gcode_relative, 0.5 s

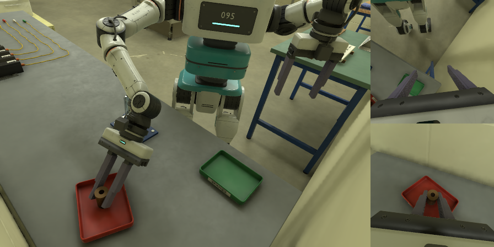R 740 -287 885, 65 -31 -69, -43 -90 0, 32. L 419 219 1072, 0 0 -100, -8 100 0, 100. Base. Camera 1044 -101 1417, -77 0 -64, -8 99 10

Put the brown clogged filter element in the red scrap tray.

T1 G91 G1 X-0.4 Y0.0 Z-0.4 A0.0 B0.0 C0.0 S66.0
